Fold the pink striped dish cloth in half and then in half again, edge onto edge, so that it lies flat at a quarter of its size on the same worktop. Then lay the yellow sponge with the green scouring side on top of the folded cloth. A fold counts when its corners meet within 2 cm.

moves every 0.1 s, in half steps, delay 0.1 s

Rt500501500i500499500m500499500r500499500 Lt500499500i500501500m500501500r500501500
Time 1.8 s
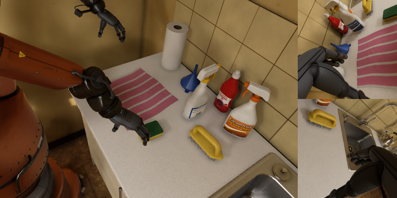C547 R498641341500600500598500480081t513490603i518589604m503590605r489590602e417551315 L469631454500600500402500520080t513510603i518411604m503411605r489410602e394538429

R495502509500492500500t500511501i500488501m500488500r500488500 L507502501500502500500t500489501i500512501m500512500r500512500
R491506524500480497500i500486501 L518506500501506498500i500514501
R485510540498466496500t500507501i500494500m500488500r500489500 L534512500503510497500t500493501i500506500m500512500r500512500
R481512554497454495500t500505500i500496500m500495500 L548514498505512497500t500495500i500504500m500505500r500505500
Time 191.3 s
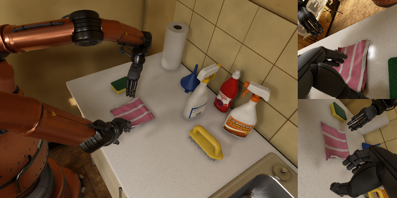C547 R487668356519598505528490595040t513513605i518565605m503565605r489566602e430569303 L493675428497600496524504597080t512510603i518411604m503410605r490410602e458595406

R497498497497502500500 L491494542498538499500
L491498539497538500500
R500500500 L491498536499538502500
L491498536500538500500
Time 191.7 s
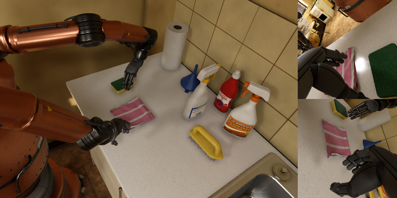C547 R487668356519598503529491595040t513513605i518565605m503565605r489566602e430568304 L491674436496600496547506588080t512510603i518411604m503410605r490410602e457600411

L491500539498538499500
L491506539497538500500
L492514535499538502500
L495518522499538502500
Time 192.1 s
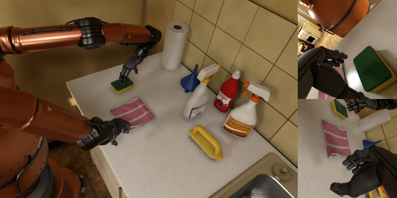C547 R487668355519598503529491595040t513513605i518565605m503565605r489566602e430568304 L489675445495600496571507571080t512510603i518411604m503410605r490410602e457606417

L497514510498536499500
L497508503498522499500
L500502500500506500500
L500500500
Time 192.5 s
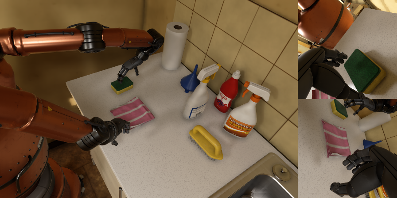C547 R487668355519598503529491595040t513513605i518565605m503565605r489566602e430568304 L488677447494600496583507555080t512510603i518411604m503410605r490410602e456612419

hold
hold
hold
hold
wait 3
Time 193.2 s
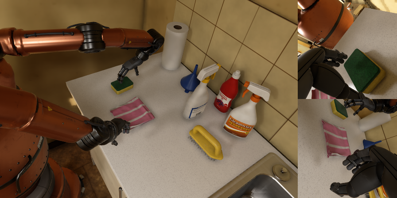C547 R487668355519598503529491595040t513513605i518565605m503565605r489566602e430568304 L489677447494600496583507555080t512510603i518411604m503410605r490410602e456612419

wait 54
L497498500500488500500
L496496499500474500500
L494492498500460500500
L491492495501450498500
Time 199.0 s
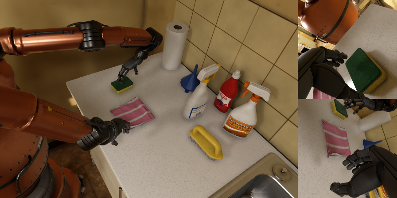C547 R487668356519598503529491595040t513513605i518565605m503565605r489566602e430568304 L488677447494600495575507565080t512510603i518411604m503410605r490410602e456610419

L489492494501446498500
L488494493500446500500
L488494493500446500500
L488496493502446501500
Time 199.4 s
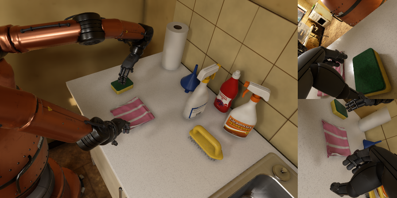C547 R487668355519598503529491595040t513513605i518565605m503565605r489566602e430568304 L486676445497600494543506590080t512510603i518411604m503410605r490410602e456602419

L489498491500446500500e500470484
L489500491500446500500e500472484
L489502494500448500500
L490504497501448498500
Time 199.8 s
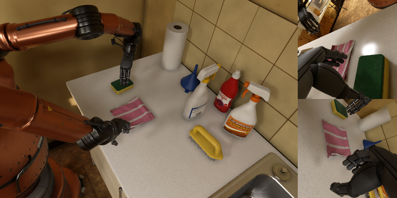C547 R487668355519598503529491595040t513513605i518565605m503565605r489566602e430568304 L484676443499600494503506600080t512510603i518411604m503410605r490410602e456595416

L490506497503448500500
L491508495502446501500
L493510496500446500500
L494510498500448500500
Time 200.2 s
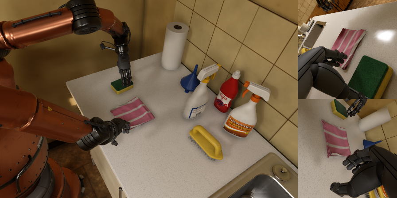C547 R487668355519598503529491595040t513513605i518565605m503565605r489566602e430568304 L482677443501600495463505593080t512510603i518411604m503410605r490410602e455588414

L497508497500456500500
L500506497501468498500
L498504499501484498500
hold
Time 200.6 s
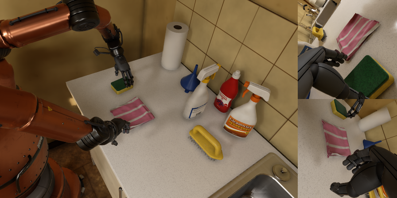C547 R487668355519598503529491595040t513513605i518565605m503565605r489566602e430568304 L481679442503600496438505578080t512510603i518411604m503410605r490410602e454584412

L500500500500500500500
hold
L500498500
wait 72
L496516502502500501500e507518495
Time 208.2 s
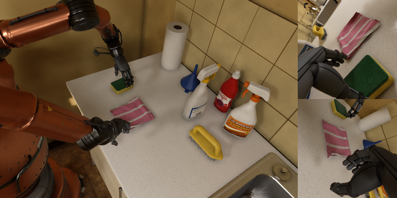C547 R487668356519598503529491595040t513513605i518565605m503565605r489566602e430568304 L481679442503600496437505578080t512510603i518411604m503410605r490410602e454584412

L493534502505500504500e509528495
L496538502
L499532502
L497522500
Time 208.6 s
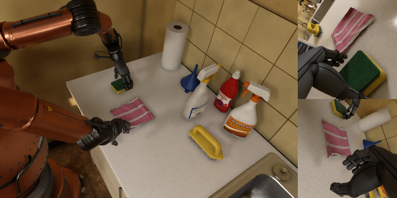C547 R487668355519598503529491595040t513513605i518565605m503565605r489566602e430568304 L481687443501600498437502578080t512510603i518411604m503410605r490410602e455590412

L498510499
hold
hold
Lt500491501i500507501m500506500r500506500
Lt500483501i500515501m500512500r500512500
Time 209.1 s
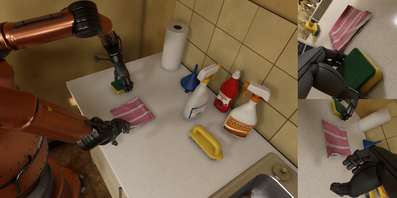C547 R487668355519598503529491595040t513513605i518565605m503565605r489566602e430568304 L480688443502600498437502578080t512510603i518411604m503411605r490410602e455591412

Li500515501m500512500
L500500500t500489500i500512500m500512500r500511500
Li500505500m500505500r500510500
Li500505500m500505500r500504500
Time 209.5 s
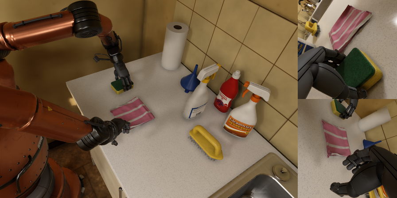C547 R487668355519598503529491595040t513513605i518565605m503565605r489566602e430568304 L480688443502600498437502578057t512495604i518426605m503425605r490424603e455591412

Li500501500m500501500r500506500
Lt500491500i500504500m500501500
Lt501485500i500506500m500503500
Lt501482499i500508500m500504500
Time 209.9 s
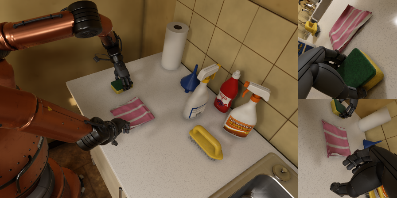C547 R487668355519598503529491595040t513513605i518565605m503565605r489566602e430568304 L481688443502600498437502578054t513493604i518428605m503426605r490429603e455591412

Li500508500m500504500r500504500
Lt500486498i500508499m500505499r500505500
L499494502t500492499i500506500r500506499
L499482502t500495500m500503500r500506499
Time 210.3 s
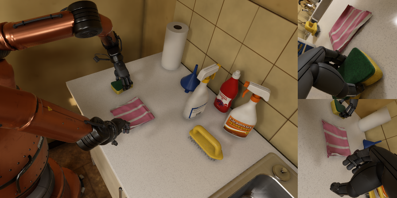C547 R487668355519598503529491595040t513513605i518565605m503565605r489566602e430568304 L480688443502600498437502578042t513486604i518432605m503430605r490431603e455590412

L500466497t500496499i500503500r500506500
L500452490t499497500
L500460487t499497500i500502500m500501500r500504500
L501480493
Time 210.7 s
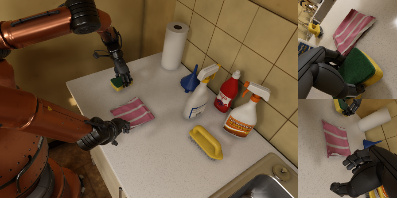C547 R487668356519598503529491595040t513513605i518565605m503565605r489566602e430568304 L480682442502600498437502578044t513489605i518432605m503431605r489434603e454585411

Lt500496500
Li500502500
hold
L504492485
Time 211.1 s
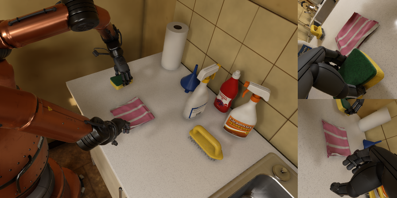C547 R487668356519598503529491595040t513513605i518565605m503565605r489566602e430568304 L481679441502600498437502578048t513491605i518431606m503431605r489434603e454583410

L514484462e500484466
L525478435500502500500e499478448
L536480416500504500500e497476438
L540486408
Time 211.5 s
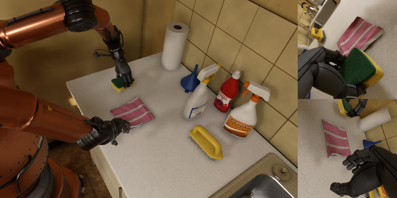C547 R487668356519598503529491595040t513513605i518565605m503565605r489566602e430568304 L485676431502600498438503579048t514491605i518431606m503431605r489434603e453579400

L535492407500502500500
L533500407500504500500
L533512407e496504442
L528528419500502500500e503520453
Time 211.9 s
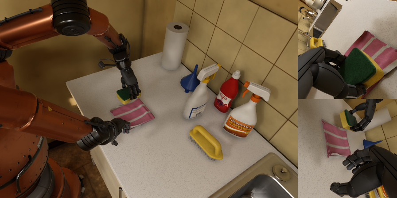C547 R487668356519598503529491595040t513513605i518565605m503565605r489566602e430568304 L492675413501600498440502580048t514491605i518431606m503431605r489434603e452576390

L518544444500502500500e510532472
L509544471498502499500e513534490
L502534491
L499520502
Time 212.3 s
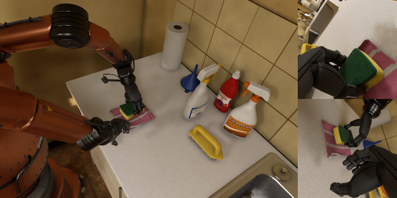C547 R487668355519598503529491595040t513513605i518565605m503565605r489566602e430568304 L496684400501600498441503581048t514491605i518431606m503431605r489434603e454583383

L499512502
Lt499496500i500501500m500499500r500501500
L499502502t499503501i500494501m500493501r500492501
L499500502t499512500i500487500m500486500r500484500
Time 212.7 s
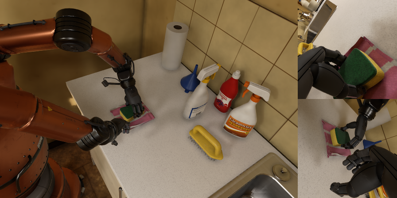C547 R487668355519598503529491595040t513513605i518565605m503565605r489566602e430568304 L496686400502600498441503581048t513492605i518431606m503431605r489434603e455584383

Lt499513499m500486500r500484499
Lt500511498i500490499r500486498
Lt500505499i500495499r500493499
Lr500498500
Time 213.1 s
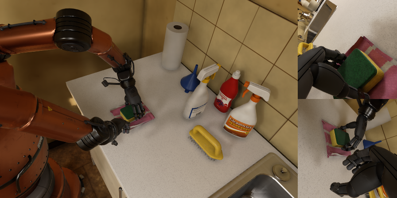C547 R487668355519598503529491595040t513513605i518565605m503565605r489566602e430568304 L496686400502600498441503581078t512506604i518415606m503415606r489415602e455584384

hold
hold
L494476501500494500500
L487450503498488499500
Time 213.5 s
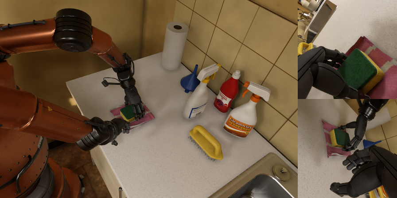C547 R487668356519598503529491595040t513513605i518565605m503565605r489566602e430568304 L496685401502600498440503580079t512507604i518415605m503415606r489414602e454582383

L474430510498482496500
L459424521497476495500e463426501
L447430526495476496500e461430504
L438438531495476496500e459434512
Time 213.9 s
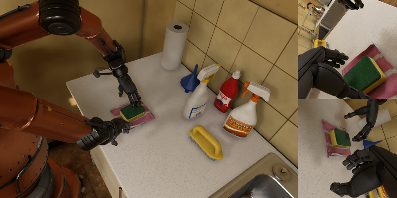C547 R487668355519598503529491595040t513513605i518565605m503565605r489566602e430568304 L488669404506600496428507569079t512507604i518415605m503415606r489414602e446567384

L431448536495476496500e461440519
L425454537495476496500e462446523
L421460539497476497500e460450526
L420464537497476497500e460456529
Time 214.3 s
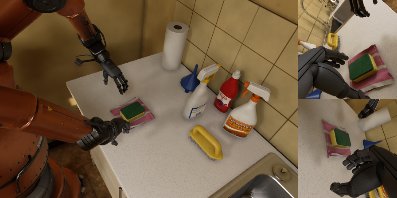C547 R487668356519598503529491595040t513513605i518565605m503565605r489566602e430568304 L474660411510599494418511556079t512507604i518415605m503415606r489414602e440557387

L434470529497482497500e467466524
L454476521497486497500
L477488512
L492496504500498500500
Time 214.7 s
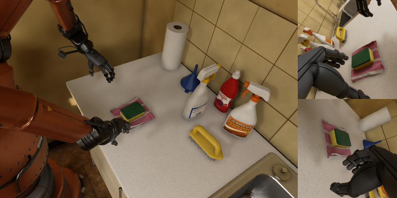C547 R487668356519598503529491595040t513513605i518565605m503565605r489566602e430568304 L461654417513599493412514545079t512507604i518415605m503415606r489414602e432549393

L499500502
hold
hold
hold
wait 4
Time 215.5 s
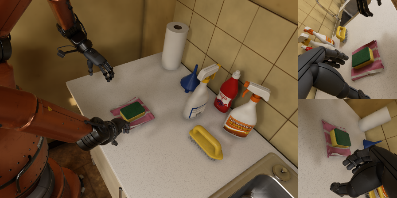C547 R487668356519598503529491595040t513513605i518565605m503565605r489566602e430568304 L461654417513599494412514544079t512507604i518415605m503415606r489414602e432549393

hold
hold
hold
hold
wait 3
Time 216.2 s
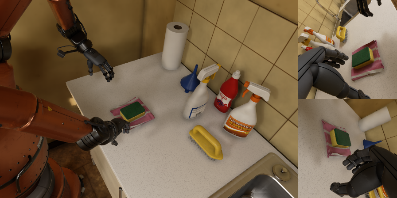C547 R487668356519598503529491595040t513513605i518565605m503565605r489566602e430568304 L461654417513599494412514544079t512507604i518415605m503415606r489414602e432549393

done
